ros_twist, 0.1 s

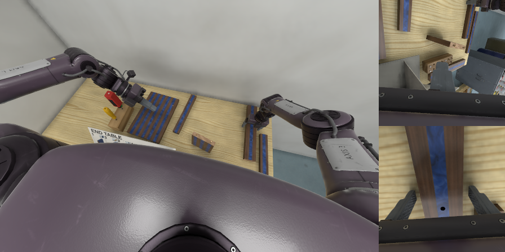R 568 -294 15, 0 0 -100, 1 -100 0, 92. L 384 256 304, 0 -71 -71, 0 -71 71, 0. Base. Camera 116 17 788, 42 11 -90, 25 -97 0

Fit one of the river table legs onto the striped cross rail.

right_twist: {linear: {x: 0.000, y: 0.000, z: 0.000}, angular: {x: 0.00, y: 0.00, z: 0.00}}
right_gripper: {position: 0.092}
left_twist: {linear: {x: 0.000, y: 0.000, z: 0.000}, angular: {x: 0.00, y: 0.00, z: 0.00}}
left_gripper: {position: 0.000}
cmd_vel: {linear: {x: 0.000, y: 0.000}, angular: {z: 0.00}}
